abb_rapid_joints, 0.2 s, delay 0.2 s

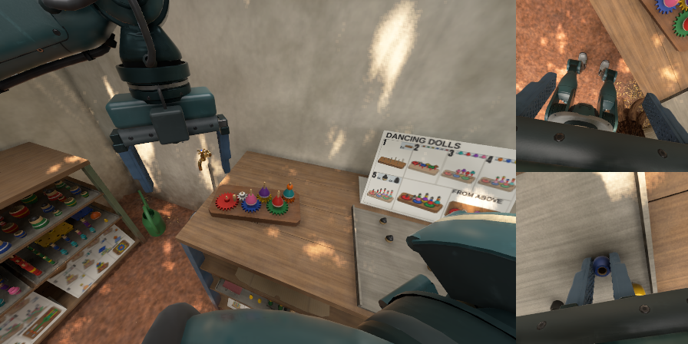R joints 78 107 -132 49 134 -55 -27, 32 -779 22, 0 0 -100, -72 -69 0, 21. L joints 110 12 -75 97 -68 106 -89, 352 -14 376, 0 0 -100, 0 -100 0, 110. Torso joints 471. Base. Camera 109 -33 551, 72 -30 -62, -39 -92 0
T_ROB_R: MoveAbsJ [78.0,107.0,-132.0,49.2,133.9,-55.2,-27.1], vmax, fine, tool0;
T_ROB_R: g_MoveTo 20.5;
T_ROB_L: MoveAbsJ [110.0,11.6,-74.9,96.6,-67.5,105.8,-89.3], vmax, fine, tool0;
T_ROB_L: g_MoveTo 110.0;
Set_torso [470.8];
Set_base [0.0,0.0,0.0];

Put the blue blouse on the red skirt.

T_ROB_R: MoveAbsJ [75.9,108.0,-128.4,50.4,132.3,-55.9,-26.3], vmax, fine, tool0;
T_ROB_R: g_MoveTo 12.7;
T_ROB_L: MoveAbsJ [110.0,11.7,-74.9,96.6,-67.5,105.8,-89.2], vmax, fine, tool0;
